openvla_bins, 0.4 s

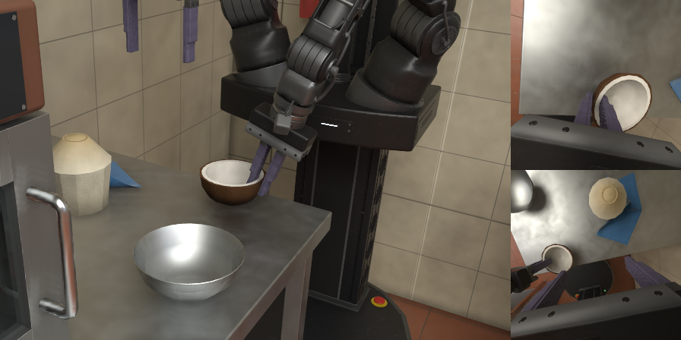R -172 -217 1085, -6 91 42, -90 -23 38, 110. L 5 28 1103, -33 79 52, -83 -50 23, 15. Camera 532, 6 -91 -42

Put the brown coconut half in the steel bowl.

128 128 128 128 128 128 255 128 128 127 128 128 128 0
